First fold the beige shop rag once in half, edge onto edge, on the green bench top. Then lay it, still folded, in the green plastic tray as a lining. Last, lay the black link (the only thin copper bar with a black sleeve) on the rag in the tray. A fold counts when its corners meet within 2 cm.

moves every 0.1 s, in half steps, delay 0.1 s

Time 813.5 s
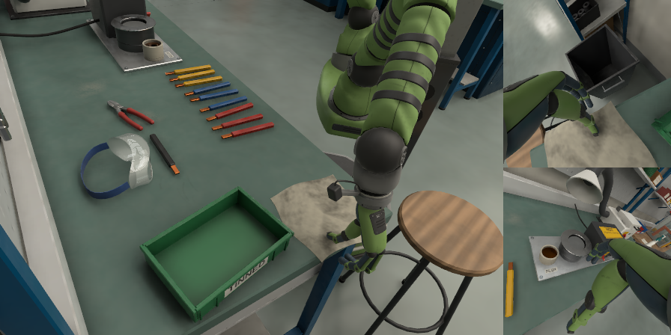C543 R458598574500600500402500521118t515472641i523610644m506610644e574529599 L558650352478592533450460577039t515486647i523433644m506432644e590537430

L500500503514500511500t500495500i500505500
L502500504517498511500t500495500i500504500m500504500
L499500504516500509500t500495500i500505500m500505500
L500498506509500505500t500495500i500505500m500505500
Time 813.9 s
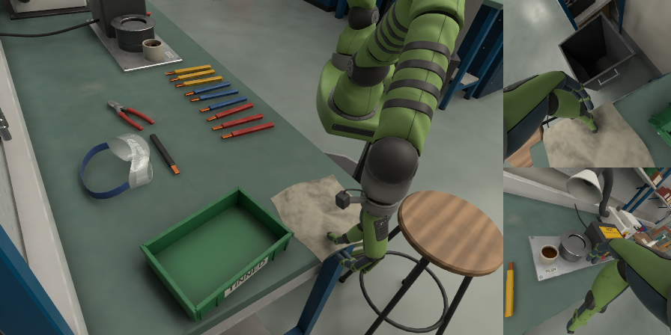C543 R458598574500600500402500521118t515472641i523610644m506610644e574529599 L557651353472586543453449572028t515480647i523438644m506436643e592540426

L499494507497500500500t500495500
L496490510484500491500t500499500i500501500m501500500
L495488511473500482500t500495500i500503499m500501499
L495488511465500478500t500493500i499504498m500502499
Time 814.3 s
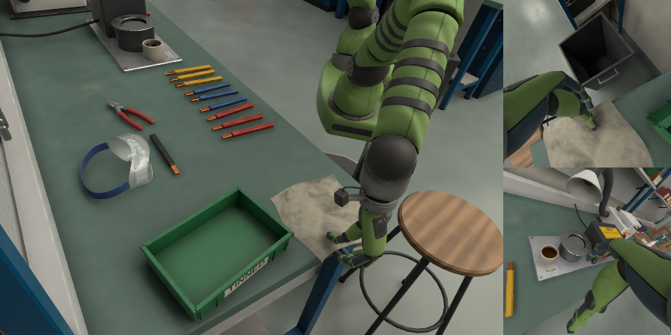C543 R458598574500600500402500521118t515472641i523610644m506610644e574529599 L557650354474588539452453574020t515477647i523443644m506440644e592539427

L495490511464500477500i499504499
L496490513462500476500m500502500
L496492513464500474500t500495500i500503500m500502500
L498494511467500477500
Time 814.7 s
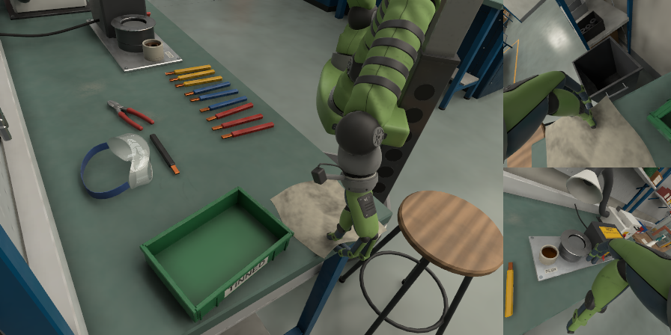C543 R458598574500600500402500521118t515472641i523610644m506610644e574529599 L556648355489598517447479582012t515472646i522446643m506443643e587533436

L496494510471500481500t500496500i500502500m500502500
L499496507486500492500t500496500i500502500m500502500
L500498503501500501500t500496500i500502500m500502500
L501498501512500508500t501496500i500503500m500502500
